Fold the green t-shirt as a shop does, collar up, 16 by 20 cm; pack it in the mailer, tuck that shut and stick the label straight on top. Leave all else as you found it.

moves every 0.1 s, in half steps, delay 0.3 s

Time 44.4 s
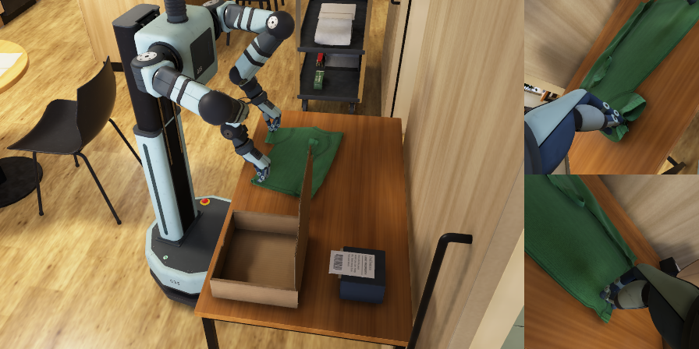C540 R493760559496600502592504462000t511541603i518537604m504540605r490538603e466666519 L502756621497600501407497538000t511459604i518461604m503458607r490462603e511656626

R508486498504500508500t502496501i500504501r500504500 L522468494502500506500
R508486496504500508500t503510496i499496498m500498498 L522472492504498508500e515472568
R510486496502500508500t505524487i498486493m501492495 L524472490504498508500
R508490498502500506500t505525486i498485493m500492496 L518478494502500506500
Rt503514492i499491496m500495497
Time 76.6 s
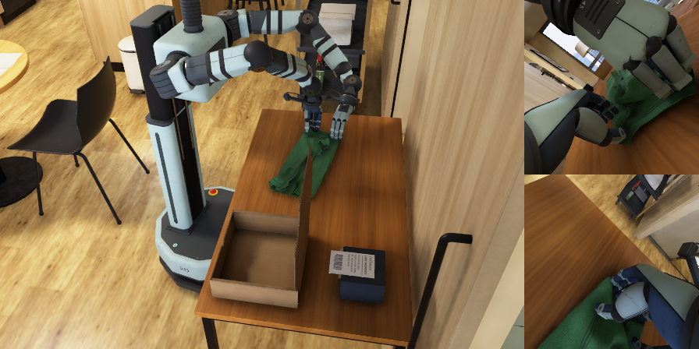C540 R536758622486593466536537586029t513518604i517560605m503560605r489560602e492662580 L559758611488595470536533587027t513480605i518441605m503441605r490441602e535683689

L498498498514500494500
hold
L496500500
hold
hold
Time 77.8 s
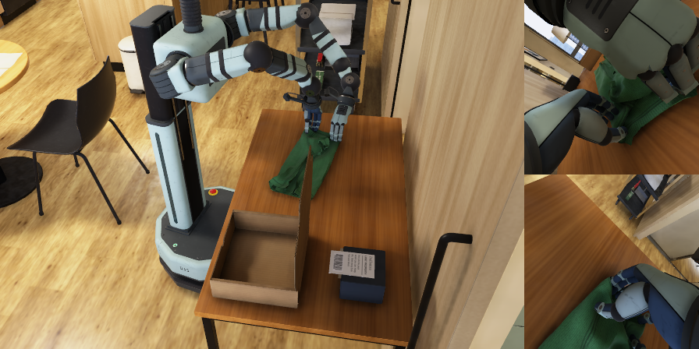C540 R536758622486593466536537586024t513521604i517557605m503557605r489557603e492662580 L559758611495599487537514592022t513478605i518444606m503443605r490443602e534674682

Rt500504500i500495500m500495500r500494500 Lt500495500i500506500m500505500r500505500
Rt500504500i500495500m500495500r500494500 Lt500495500i500506500m500505500r500505500
Rt500504500i500495500m500495500r500494499 Lt500494500i500507499m500505500r500505500
Rt500504500i500495500m500494500r500494499 Lt500494500i500507499m500505500r500505500
Rt500504500i500495500m500494500r500494500 Lt500493500i499507498m500506500r500505500
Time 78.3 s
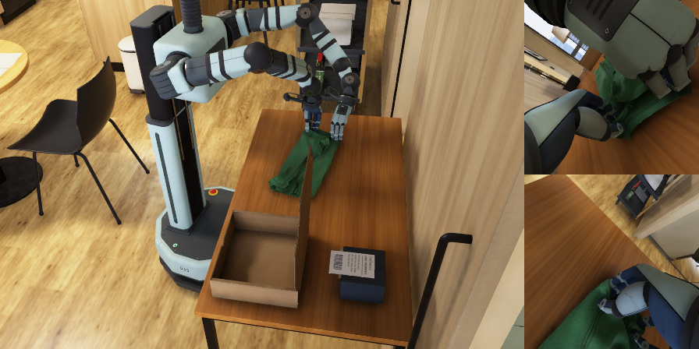C540 R536758622486593466536537586011t513527604i517551605m503549605r489548603e492663579 L559758611495599487537514592008t513472605i518452606m503450605r490451602e534674682

Rt500505500i500494500m500494500 Lt500492499i499506498m500506499r500505500
Rt499505500i500494499m500495499 Lt500495499i499503499m500507499r500505500
Rt499507500i500494499 Lt501489497i499505498m500502498
Rt500507498i500496499m501496498 Lt502484495i499508497m501503498
Rt500514495i499492497m501494497 Lt502478492i499512495m501504496
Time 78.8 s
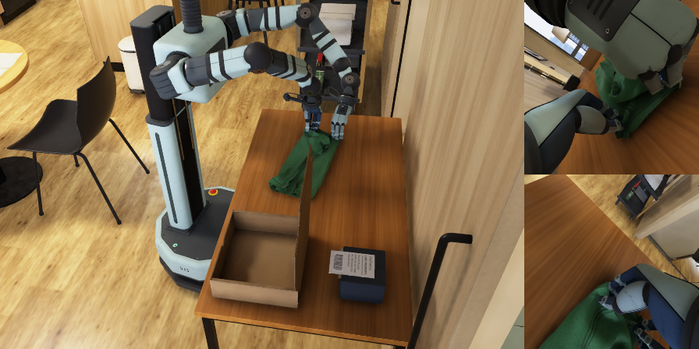C540 R536758622486593466536537586000t513531605i518545606m503542606r489539603e492663579 L559758611495599487537514592000t512469606i518458606m503457606r490458602e534674682

Rt501520493i499490496m502492496 Lm501505497
Rt501521492i499489495
Rm501492496 Li495510496
Ri498490496 L498498502i494509496
hold
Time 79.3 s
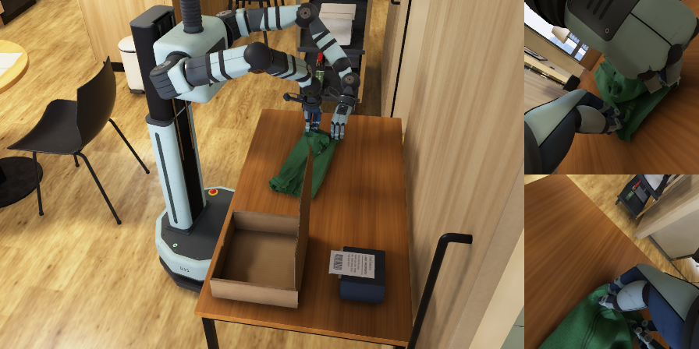C540 R536758622486593466536537586000t513530606i518542605m503542607r489538603e492663579 L559758611495599487537514592000t513466606i522459605m504457606r490462602e534674682

R498500498 L498500502
L498500502i497510496
hold
R496500498 L498498502
L498498502
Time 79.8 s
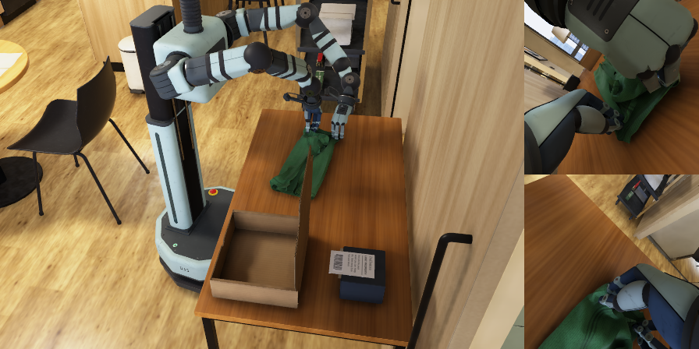C540 R536758622486593466536537586000t513532605i519542605m502542607r489538603e492663579 L559758611495599487537514592000t511466606i519459605m504457606r490462602e534674682

L498500502
R498500500
hold
L498498500
hold
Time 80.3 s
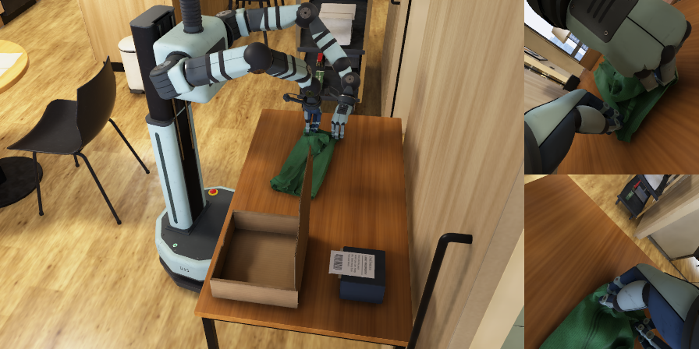C540 R536758622486593466536537586000t513532605i519542605m502542607r489538603e492663579 L560758612495599487537514592000t511466606i519459605m504457606r490462602e534674682

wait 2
R496492496504498500500 L496492496
R494484494508498498500 L496484494
R494480492510500496500 L494478492
R494480490510500496500 L494474490
R492478488512500496500 L494474488502500500500
R492476486514500496500 L492474486
